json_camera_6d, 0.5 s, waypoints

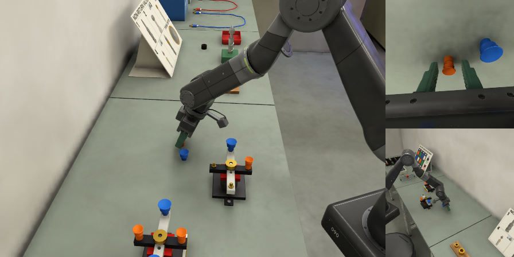R -35 35 1014, -34 67 66, -32 58 -75, 40. Base. Camera 1522, 0 -79 -61
{"arm": {"position": [-0.035, 0.035, 1.014], "rotation": [0.886, 0.464, -0.019, -0.319, 0.578, -0.751], "gripper": 0.040}, "base": [0.000, 0.000, 0.000]}

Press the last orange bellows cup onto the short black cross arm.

{"arm": {"position": [-0.034, 0.035, 1.015], "rotation": [0.883, 0.469, -0.016, -0.319, 0.575, -0.753], "gripper": 0.000}, "base": [0.000, 0.000, 0.000]}
